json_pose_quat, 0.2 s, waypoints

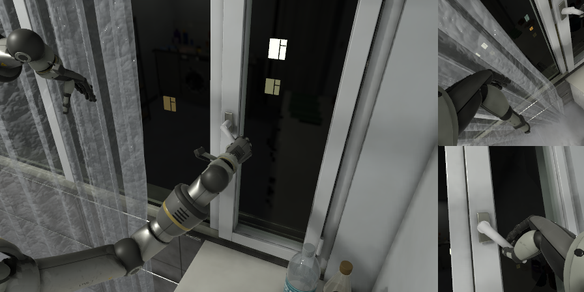R 704 -435 1382, 85 39 -36, 53 -61 58, 9, tips 13 27 104, 17 49 105, 3 49 106, -11 48 102, -23 44 92. L 496 -41 1519, 0 0 -100, -100 0 0, 81, tips 13 10 103, 18 -89 104, 3 -89 105, -11 -90 102, -24 -88 86. Camera -76 -704 1849, 80 33 -50, 39 -92 2
{"right": {"position": [0.704, -0.435, 1.382], "rotation": [0.070, 0.703, 0.434, 0.560], "gripper": 0.009, "thumb": [0.013, 0.027, 0.104], "index": [0.017, 0.049, 0.105], "middle": [0.003, 0.049, 0.106], "ring": [-0.011, 0.048, 0.102], "little": [-0.023, 0.044, 0.092]}, "left": {"position": [0.496, -0.041, 1.519], "rotation": [0.000, 0.707, -0.707, 0.000], "gripper": 0.081, "thumb": [0.013, 0.010, 0.103], "index": [0.018, -0.089, 0.104], "middle": [0.003, -0.089, 0.105], "ring": [-0.011, -0.090, 0.102], "little": [-0.024, -0.088, 0.086]}}

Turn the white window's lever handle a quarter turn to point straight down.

{"right": {"position": [0.706, -0.428, 1.375], "rotation": [0.015, 0.709, 0.385, 0.591], "gripper": 0.000, "thumb": [0.014, 0.044, 0.097], "index": [0.017, 0.038, 0.101], "middle": [0.003, 0.041, 0.102], "ring": [-0.010, 0.045, 0.101]}}
